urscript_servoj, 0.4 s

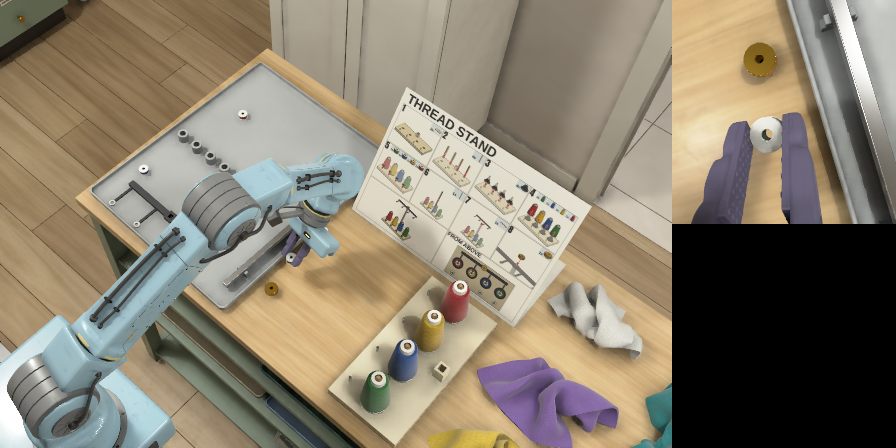R joints 11 54 9 77 -37 106 -28, 560 -49 67, -61 9 -79, 14 99 1, 20. Torso joints 530. Base. Camera -21 -639 1464, 42 34 -84, 66 -75 2
servoj([0.1924, 0.9451, 0.1518, 1.3400, -0.6531, 1.8491, -0.4806])
rq_move(185)
set_torso([0.530])
set_base([0.000, 0.000, 0.0000])

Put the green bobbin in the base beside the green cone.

servoj([0.2349, 0.8834, 0.1336, 1.4701, -0.8188, 1.7480, -0.6907])
rq_move(255)
set_base([0.000, 0.000, -0.0001])
